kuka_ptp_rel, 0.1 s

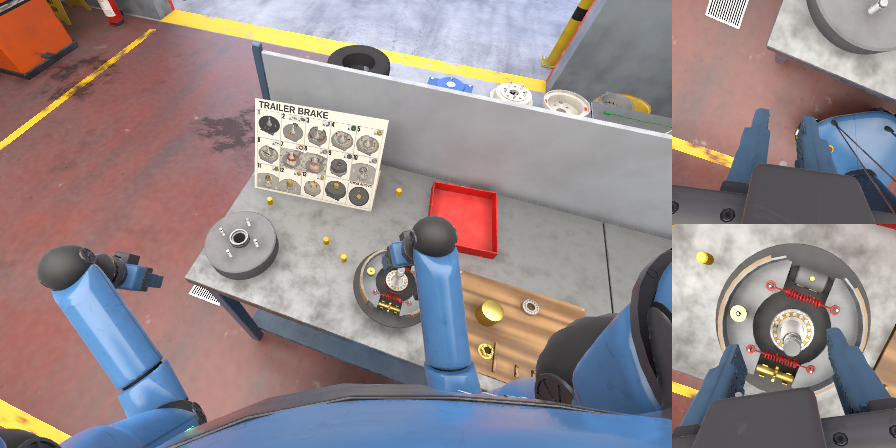R joints 2 -10 132 1 -106 -2, 403 -224 188, 27 0 -96, 1 -100 0, 69. L joints 28 4 116 13 -107 -41, 457 364 186, 29 -9 -95, -31 -95 0, 26. Torso joints 837. Base. Camera 99 -12 879, 53 -9 -84, -17 -99 0

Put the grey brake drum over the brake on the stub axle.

R: PTP_REL {A1 -3.10, A2 1.59, A3 -0.37, A4 -0.76, A5 -0.80, A6 1.72}
R: GRIP(52.4)
L: PTP_REL {A1 -2.47, A2 3.12, A3 -5.46, A4 1.02, A5 0.94, A6 -5.92}
L: GRIP(23.9)
